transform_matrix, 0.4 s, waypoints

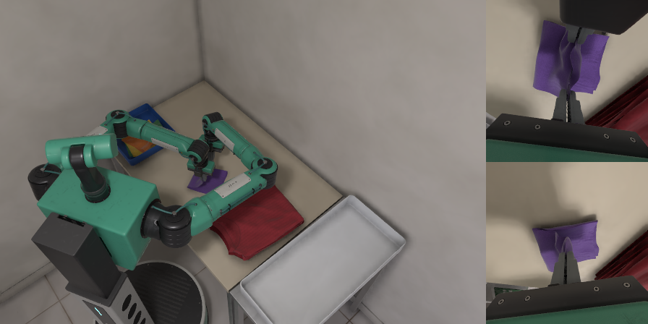R 567 -147 88, -33 -2 -94, 5 -100 1, 2. L 468 -155 90, 7 1 -100, 5 -100 0, 4. Base. Camera -449 -680 1543, 58 21 -79, 34 -94 0
right matrix: 0.943 0.046 -0.330 0.567 0.040 -0.999 -0.023 -0.147 -0.331 0.008 -0.944 0.088; gripper: 0.002
left matrix: 0.996 0.048 0.072 0.468 0.048 -0.999 0.006 -0.155 0.072 -0.002 -0.997 0.090; gripper: 0.004
base: 0.000 0.000 0.000

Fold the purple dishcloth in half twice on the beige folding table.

right matrix: 0.943 0.044 -0.330 0.567 0.039 -0.999 -0.023 -0.160 -0.331 0.009 -0.944 0.083; gripper: 0.001
left matrix: 0.997 0.040 0.071 0.469 0.040 -0.999 0.007 -0.167 0.071 -0.004 -0.997 0.084; gripper: 0.006
